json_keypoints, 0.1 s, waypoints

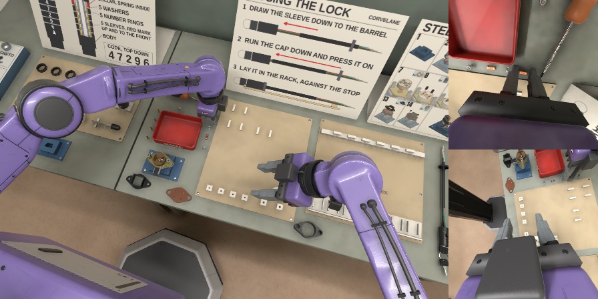R 399 -237 176, -5 64 -77, 100 7 0, 51. L 588 -39 17, 0 0 -100, 100 7 0, 23. Base. Camera 218 -217 787, 34 13 -93, 34 -94 0
{"right": {"points": [404.1, -314.0, 268.5, 363.2, -239.7, 176.5, 433.9, -234.5, 176.5]}, "left": {"points": [587.4, -38.8, 136.8, 609.1, -37.3, 16.9, 565.9, -40.3, 16.8]}, "base": [0.0, 0.0, 0.000]}

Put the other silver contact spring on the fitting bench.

{"right": {"points": [403.7, -313.9, 268.6, 363.0, -239.7, 176.4, 433.8, -234.6, 176.6]}, "left": {"points": [586.6, -38.7, 146.2, 608.8, -37.3, 26.3, 565.6, -40.2, 26.1]}, "base": [0.9, 0.1, 0.001]}
